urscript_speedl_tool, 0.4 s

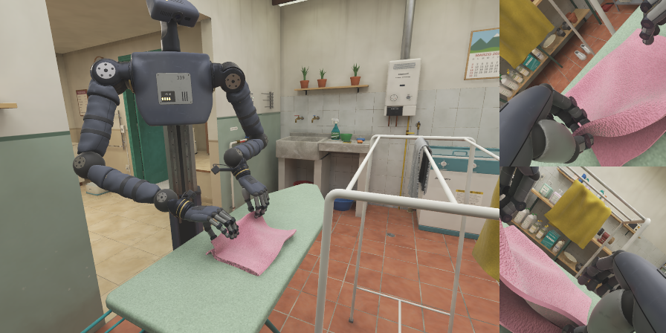R -83 386 721, 53 83 -18, 78 -56 -27, 55, tips 15 12 125, 21 82 125, 4 82 126, -13 82 121, -27 84 109. L 4 376 866, 5 100 -5, -69 7 72, 3, tips 15 -44 124, 21 -63 125, 4 -62 126, -13 -58 121, -28 -59 110. Camera 1323, -1 23 97, 100 3 0

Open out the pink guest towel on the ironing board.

speedl(in_tool([0.001, -0.011, 0.004, 0.16, 0.00, 0.00]), a=5) # right
rq_move(153) # right
set_thumb([0.000, 0.008, 0.000]) # right
set_index([0.000, -0.012, 0.000]) # right
set_middle([0.000, -0.014, 0.000]) # right
set_ring([0.000, -0.012, 0.000]) # right
set_little([0.000, -0.008, 0.000]) # right
speedl(in_tool([0.000, 0.000, 0.000, 0.00, 0.00, 0.00]), a=5) # left
rq_move(255) # left
set_thumb([0.000, 0.000, 0.000]) # left
set_index([0.000, 0.000, 0.000]) # left
set_middle([0.000, 0.000, 0.000]) # left
set_ring([0.000, 0.000, 0.000]) # left
set_little([0.000, 0.000, 0.000]) # left
